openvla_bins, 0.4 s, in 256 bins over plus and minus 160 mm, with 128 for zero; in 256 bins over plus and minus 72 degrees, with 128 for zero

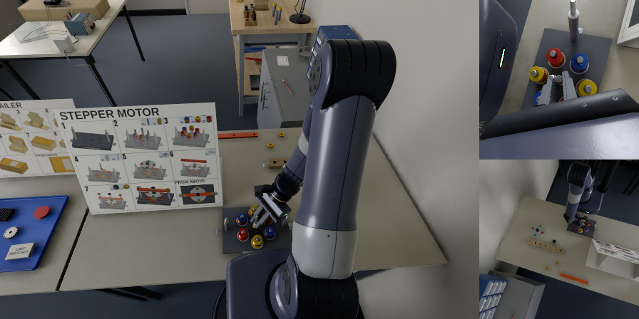R 56 207 717, -47 76 45, -56 -65 51, 15. Base. Head -3 53. Camera 758, 0 -60 -80

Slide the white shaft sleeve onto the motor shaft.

128 130 130 128 128 128 12 128 128 128 128 128
